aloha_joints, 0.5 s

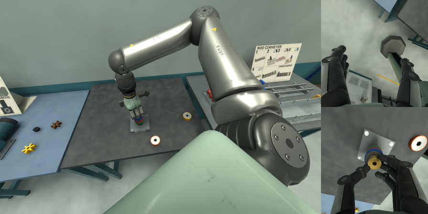R joints 113 31 -115 111 -71 13 -10, 490 -141 113, 0 0 -100, -100 3 0, 21, tips 0 -19 144, 23 19 146, 0 20 147, -23 7 143. L joints 14 143 -3 120 -71 51 -150, 344 444 353, 0 0 -100, 0 -100 0, 126, tips 0 76 145, 23 -74 147, 0 -74 147, -23 -74 147. Torso joints 729. Base. Head -36 50. Camera 117 -43 601, 52 -38 -77, -59 -81 0
[0.240, 2.497, -0.055, 2.089, -1.237, 0.889, -2.610, 1.00, 0.000, 0.076, 0.145, 0.023, -0.074, 0.147, 0.000, -0.074, 0.147, -0.023, -0.074, 0.147, 1.972, 0.538, -2.006, 1.945, -1.237, 0.233, -0.171, 0.16, 0.000, -0.019, 0.144, 0.023, 0.019, 0.146, 0.000, 0.020, 0.147, -0.023, 0.007, 0.143, 0.729, 0.000, 0.000, 0.000, -0.630, 0.873]

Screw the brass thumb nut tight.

[0.245, 2.494, -0.057, 2.094, -1.237, 0.886, -2.608, 1.00, 0.000, 0.076, 0.145, 0.023, -0.074, 0.147, 0.000, -0.074, 0.147, -0.023, -0.074, 0.147, 1.967, 0.549, -2.011, 1.928, -1.243, 0.232, 0.884, 0.04, 0.000, -0.001, 0.137, 0.023, 0.010, 0.143, 0.000, 0.007, 0.143, -0.023, 0.007, 0.143, 0.730, 0.000, 0.000, 0.000, -0.630, 0.873]
